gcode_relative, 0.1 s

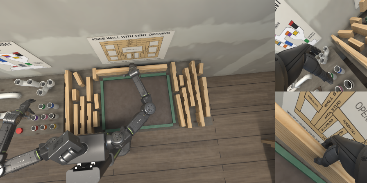R 647 -336 195, 1 -1 -100, 100 6 1, 32, tips 14 19 105, 16 63 105, 3 63 105, -11 62 102, -24 60 92. L 367 434 323, 0 0 -100, -100 0 0, 81, tips 13 10 103, 18 -89 104, 3 -90 105, -11 -90 102, -24 -88 86. Base. Camera 180 -353 1460, 20 -1 -98, -9 -100 0

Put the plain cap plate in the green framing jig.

T1 G91 G1 X-18.1 Y-7.1 Z-6.0 A-0.1 B-0.4 C0.4 S17.0
T2 G91 G1 X-0.4 Y-0.5 Z0.3
